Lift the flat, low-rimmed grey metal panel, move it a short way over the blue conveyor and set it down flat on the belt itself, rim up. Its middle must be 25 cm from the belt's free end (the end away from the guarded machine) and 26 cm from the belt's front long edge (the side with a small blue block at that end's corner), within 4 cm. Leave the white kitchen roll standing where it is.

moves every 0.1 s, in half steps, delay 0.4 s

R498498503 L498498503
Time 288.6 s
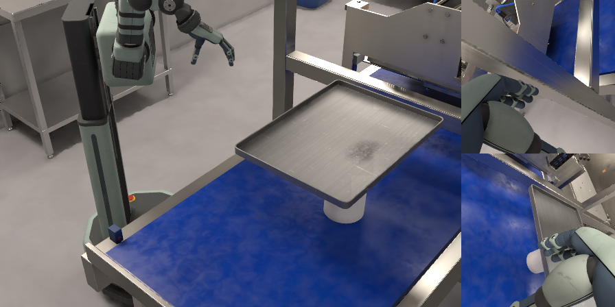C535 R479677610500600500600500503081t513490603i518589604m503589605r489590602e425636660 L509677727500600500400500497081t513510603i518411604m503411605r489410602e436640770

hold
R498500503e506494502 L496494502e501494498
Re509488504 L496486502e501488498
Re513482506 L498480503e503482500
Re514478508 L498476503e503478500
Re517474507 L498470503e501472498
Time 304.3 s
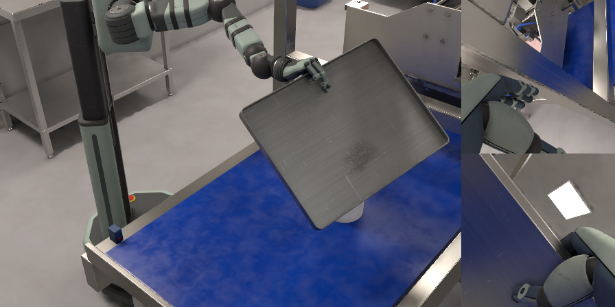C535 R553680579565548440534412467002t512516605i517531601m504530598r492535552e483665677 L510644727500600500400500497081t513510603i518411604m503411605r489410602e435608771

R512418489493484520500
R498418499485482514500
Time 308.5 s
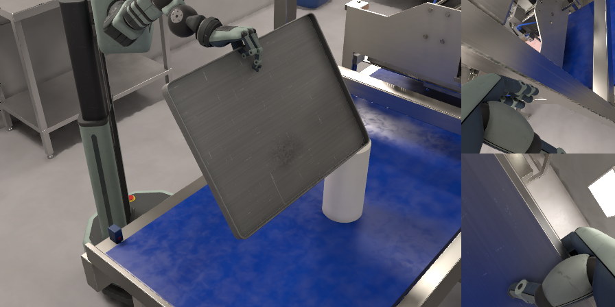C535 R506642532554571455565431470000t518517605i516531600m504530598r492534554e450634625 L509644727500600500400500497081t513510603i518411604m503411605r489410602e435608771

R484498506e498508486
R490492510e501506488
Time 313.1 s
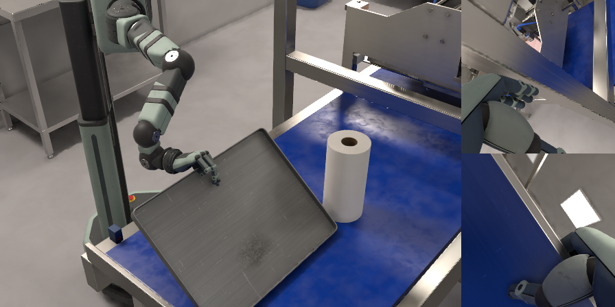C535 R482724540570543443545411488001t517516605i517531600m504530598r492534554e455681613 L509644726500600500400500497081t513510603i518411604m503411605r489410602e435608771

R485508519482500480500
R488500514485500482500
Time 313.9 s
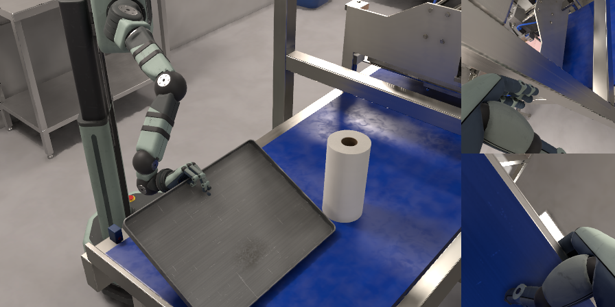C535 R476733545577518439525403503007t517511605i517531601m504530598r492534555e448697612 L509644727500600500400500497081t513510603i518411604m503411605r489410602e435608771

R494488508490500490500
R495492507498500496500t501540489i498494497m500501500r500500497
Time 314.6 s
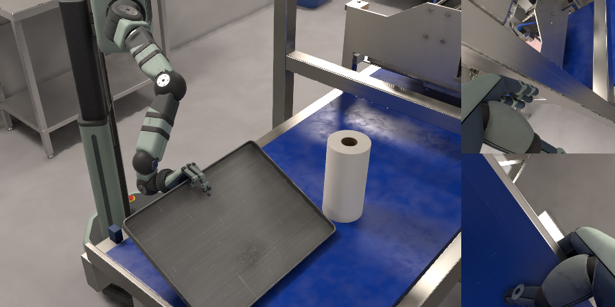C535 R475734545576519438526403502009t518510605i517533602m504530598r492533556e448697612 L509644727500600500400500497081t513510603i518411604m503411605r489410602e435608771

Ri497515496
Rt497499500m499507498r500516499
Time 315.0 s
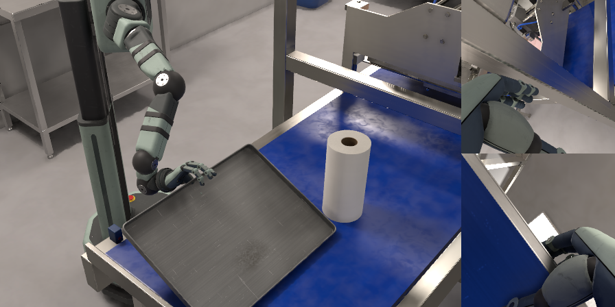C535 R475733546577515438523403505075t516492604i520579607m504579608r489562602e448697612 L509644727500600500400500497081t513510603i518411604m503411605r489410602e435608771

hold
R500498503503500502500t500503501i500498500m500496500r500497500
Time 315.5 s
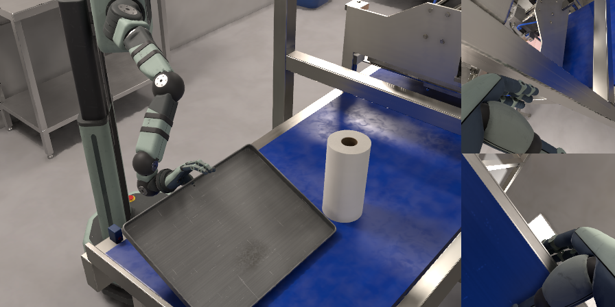C535 R475733546577514438522403506081t512486602i518586605m503590605r490589602e447698612 L509644727500600500400500497081t513510603i518411604m503411605r489410602e435608771

R500504500512502504500i500493499m500489500r500490500
R499504502514504505500i500491500m500489500r500489500
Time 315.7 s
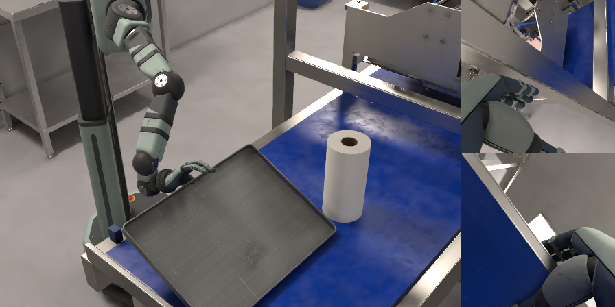C535 R475733546577514438522403505081t513487602i518584606m503587605r490587603e447698612 L509644727500600500400500497081t513510603i518411604m503411605r489410602e435608771

R500506500517506507500i500490500m500489500r500489500
R501508496521506508500i500489500m500489500r500489500
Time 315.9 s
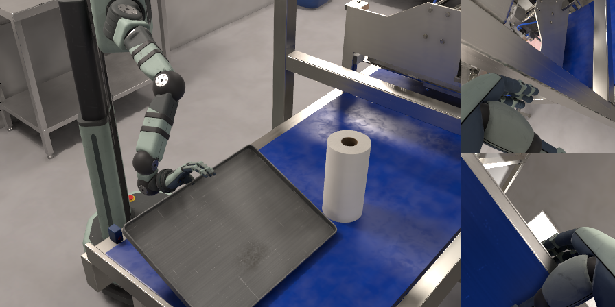C535 R476733546577517438523403503080t513487602i518578606m503581605r490581602e448697612 L509644727500600500400500497081t513510603i518411604m503411605r489410602e435608771

R502510494526510508500i500489500m500489500r500489500
R501514496529512511500t500515504i500499500m500501500r500497500
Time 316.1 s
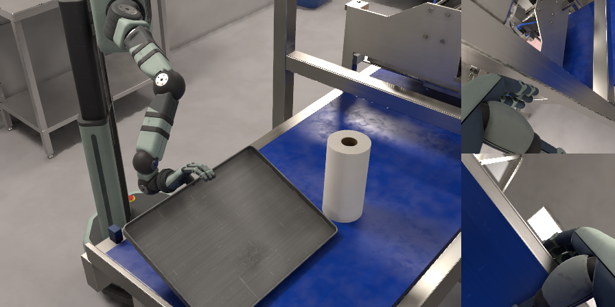C535 R476734545576520438524403498074t513487602i518574605m503574605r490575602e448697612 L509644727500600500400500497081t513510603i518411604m503411605r489410602e435608771

R495520504529510515500
R486530512527506517500
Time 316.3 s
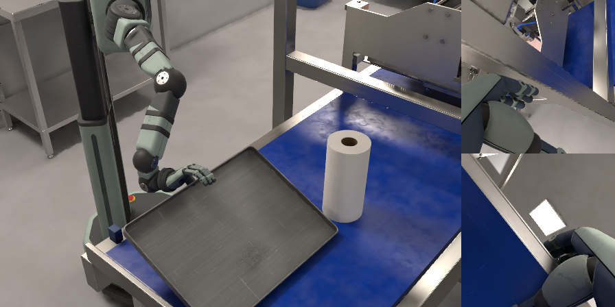C535 R476736545574525438526404492067t513487602i518567605m503567605r490568603e449695612 L509644727500600500400500497081t513510603i518411604m503411605r489410602e435608771

R482538519523504519500t500509502i500501500
R478544521522500520500t500508501i500499500
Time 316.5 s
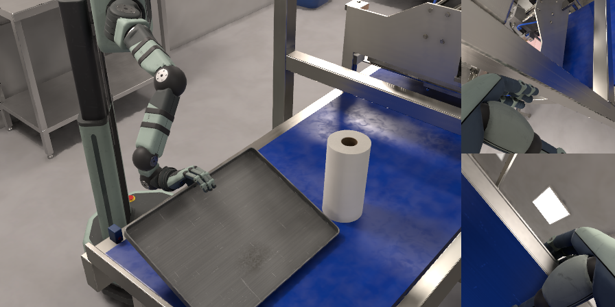C535 R476737544572530437527405485062t513487602i518562605m503562605r490562603e449693612 L509644727500600500400500497081t513510603i518411604m503411605r489410602e435608771

R481546521520500521500t500507501
R482544519520500521500t500508501m500499500
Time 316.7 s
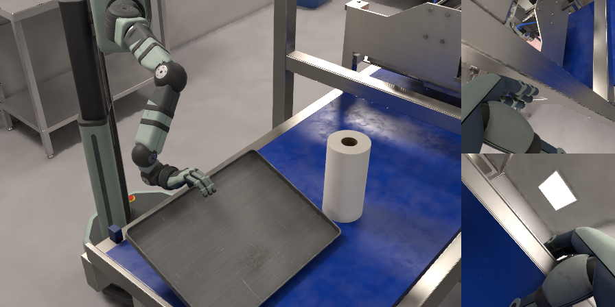C535 R476740544568539438530408475056t513495605i518563605m503564605r490562603e450690611 L509644727500600500400500497081t513510603i518411604m503411605r489410602e435608771

R483542517518500520500t499512501i500497499m500497499
R483544517518500520500t500508500i500496499r500498500e487496494
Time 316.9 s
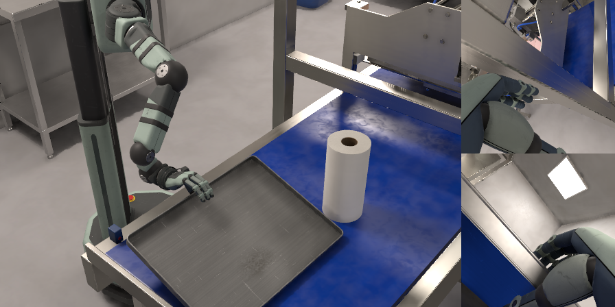C535 R473746546563551441537414465055t513497605i518564605m503566605r490563603e450689611 L509644727500600500400500497081t513510603i518411604m503411605r489410602e435608771

R486538512516500516500t499491498i500499500m500499500
R489530509514500512500t500493499i500497501m500497501r500496500
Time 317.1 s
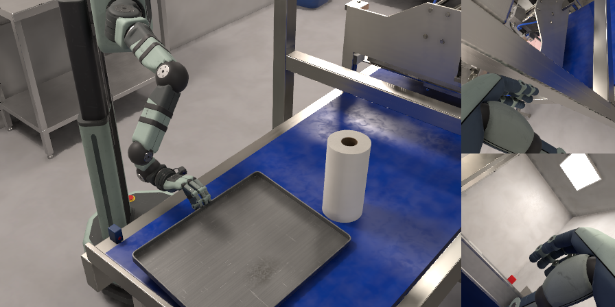C535 R471751548559558445543419460053t513499606i518563605m503566605r490563603e451690612 L509644727500600500400500497081t513510603i518411604m503411605r489410602e435608771

R493524507510500510500t500497499m500496501
R493518507507500507500t500506499i500497500m500496500
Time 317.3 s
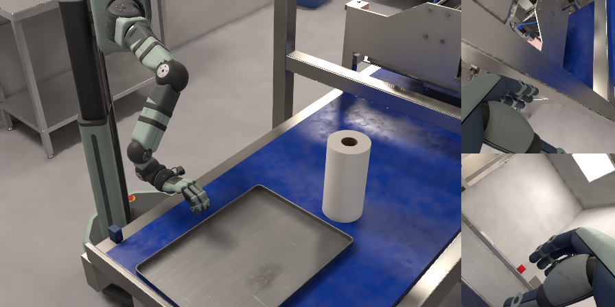C535 R470755549556564448547424456046t513505606i518562605m503565605r490563603e451690612 L509644727500600500400500497081t513510603i518411604m503411605r489410602e435608771

R491514509504498505500t500508499m500496500
R490512510t500508500
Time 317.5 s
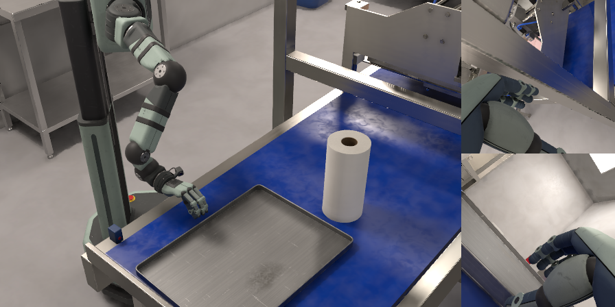C535 R468761551551572453552430451047t513503606i518561605m503564605r490561603e449689611 L509644727500600500400500497081t513510603i518411604m503411605r489410602e436608771

R489508512502500501500t500508500
R486506512
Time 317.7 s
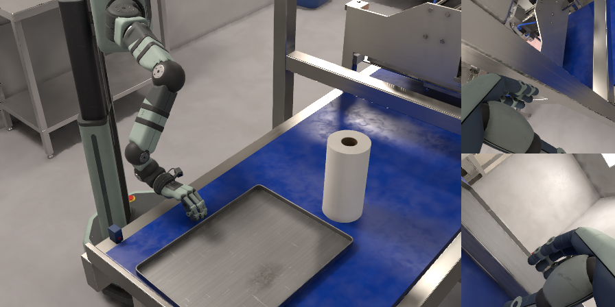C535 R468763551549575455555434449044t513503605i518558606m503561605r490559603e449689610 L509644727500600500400500497081t513510603i518411604m503411605r489410602e436608771

R485502514t500505500
R486496517t500505499i500497499m500499499
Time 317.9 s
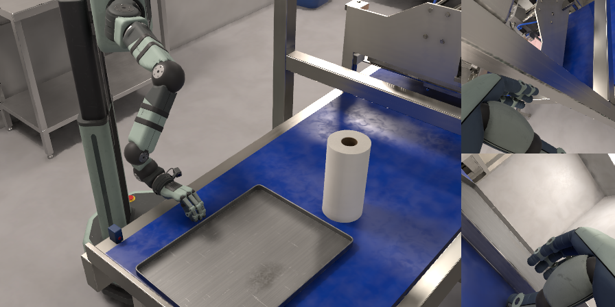C535 R467765552548576456556435448035t513510604i518557605m503558605r490559603e448689610 L509644727500600500400500497081t513510603i518411604m503411605r489410602e436608771

R485492519t501515497i500491498m500496499
R479484520t502521494i500488497m500494498
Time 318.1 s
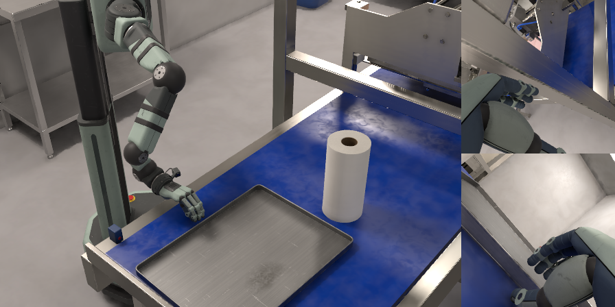C535 R466766553547577457556436448029t513516605i518557605m503558605r490559603e449690611 L509644727500600500400500497081t513510603i518411604m503411605r489410602e436608771

R474468523t500497501i500504501m500502501e535530537
R469448527m500504501e551546560
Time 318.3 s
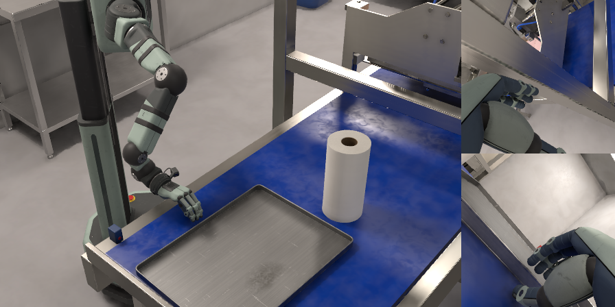C535 R464766554547577457556436448026t513519604i518557605m503557605r490559603e450692612 L509644727500600500400500497081t513510603i518411604m503411605r489410602e436608771

R468430529e555554575
R468418529t499495501e545554575
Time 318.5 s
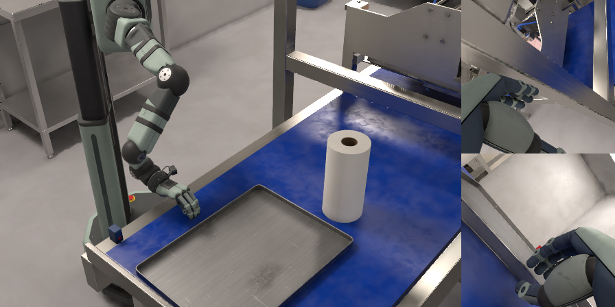C535 R463765556547577456556436448013t513527603i518552604m503555604r490559603e451693613 L509644727500600500400500497081t513510603i518411604m503411605r489410602e436608771

R472418529e531542563
R474428526e518530547
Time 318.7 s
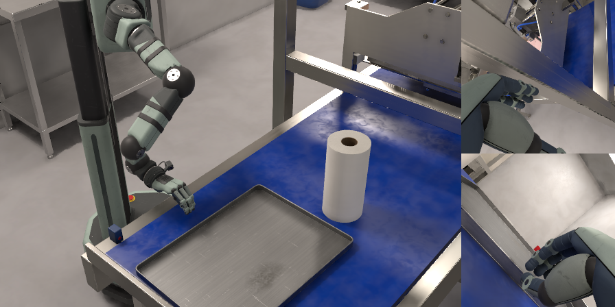C535 R460761558547577457556436448012t514529603i518552604m503555605r490559603e454696617 L509644727500600500400500497081t513510603i518411604m503411605r489410602e436608771

R479448520
R485466514
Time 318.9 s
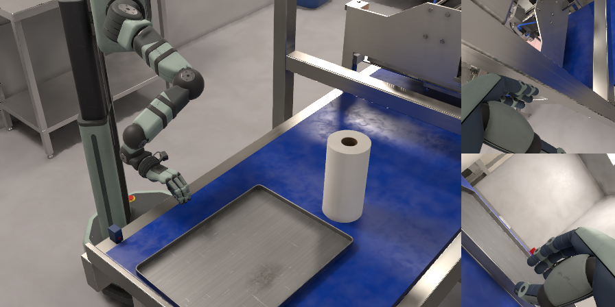C535 R456754561547577457557436448023t513522604i518557605m503558605r490559603e460703625 L509644727500600500400500497081t513510603i518411604m503411605r489410602e436608771

R491484509
hold
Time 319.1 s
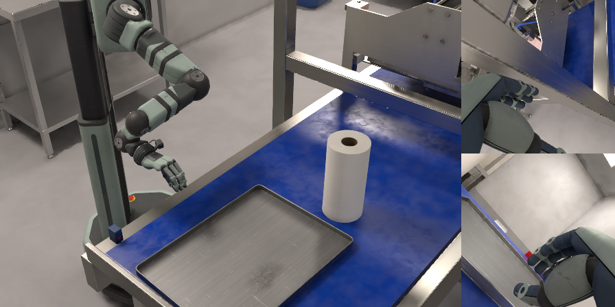C535 R454745564547577457557436448024t513521605i518558605m503558605r490559603e464708633 L509644727500600500400500497081t513510603i518411604m503411605r489410602e435608771

hold
hold
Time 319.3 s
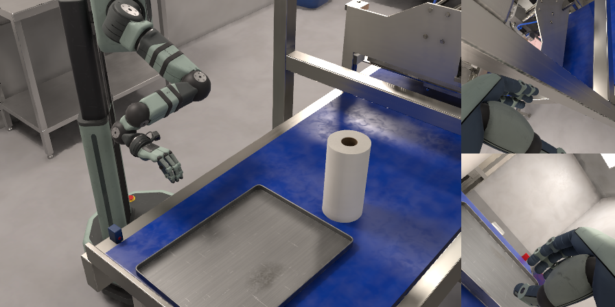C535 R452741566547577457556436448024t513521605i518558605m503558605r490559603e464711636 L509644727500600500400500497081t513510603i518411604m503411605r489410602e435608770

hold
hold
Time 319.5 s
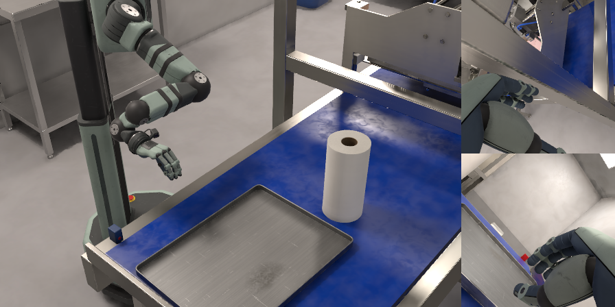C535 R452740566547577457556436448024t513521605i518558605m503558605r490559603e464713638 L509644727500600500400500497081t513510603i518411604m503411605r489410602e435608770

R497498500
R500500497
R500502497
hold
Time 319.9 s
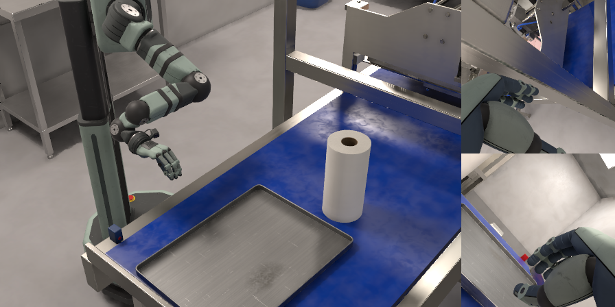C535 R452740566547577456556436448024t513521605i518558605m503558605r490559603e464712638 L509644727500600500400500497081t513510603i518411604m503411605r489410602e435608770

hold
hold
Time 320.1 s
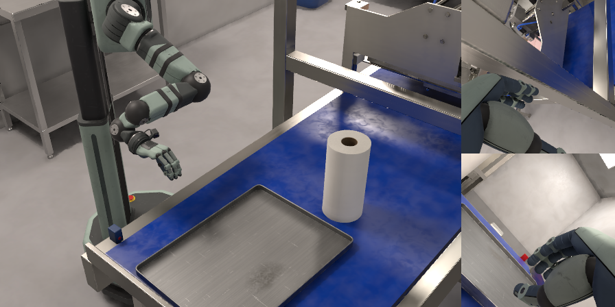C535 R452740566547577456556436448024t513521605i518558605m503558605r490559603e464712638 L509644727500600500400500497081t513510603i518411604m503411605r489410602e435608771

hold
hold
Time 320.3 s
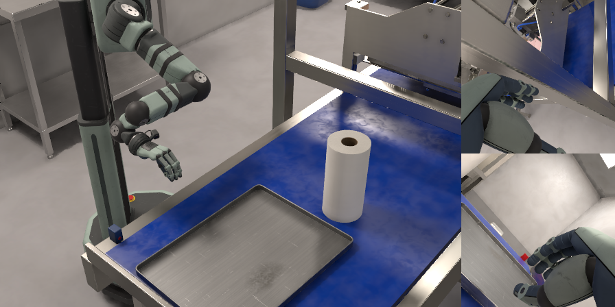C535 R452740565547577456556436448024t513521605i518558605m503558605r490559603e464712637 L509644727500600500400500497081t513510603i518411604m503411605r489410602e435608770

hold
hold
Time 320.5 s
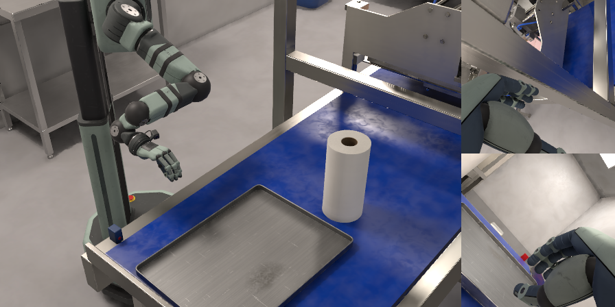C535 R452740565547577456556436448024t513521605i518558605m503558605r490559603e464712637 L509644727500600500400500497081t513510603i518411604m503411605r489410602e435608770

hold
hold
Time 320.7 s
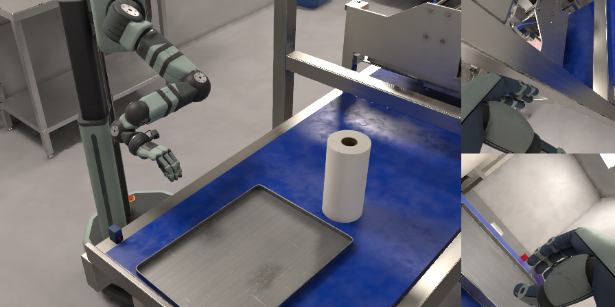C535 R452740565547577456556436448024t513521605i518558605m503558605r490559603e464712637 L509644727500600500400500497081t513510603i518411604m503411605r489410602e435608770

hold
hold
